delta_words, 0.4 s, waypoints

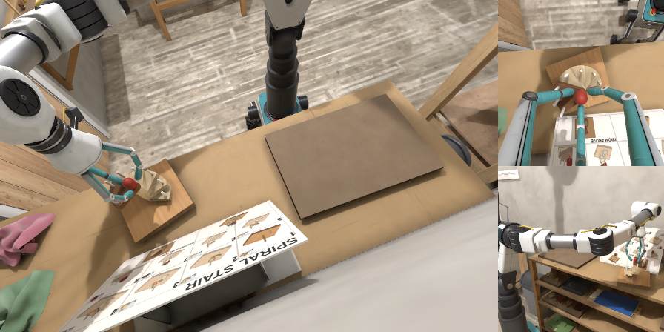R -341 481 195, 0 100 0, 97 0 -23, 33, tips 0 -23 200, 20 11 199, -20 11 199. Base. Camera 621, -9 90 43, 100 10 0

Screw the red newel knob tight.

R up 1 ccw 62 close 1t500500500i500500500m500500500 B500500500
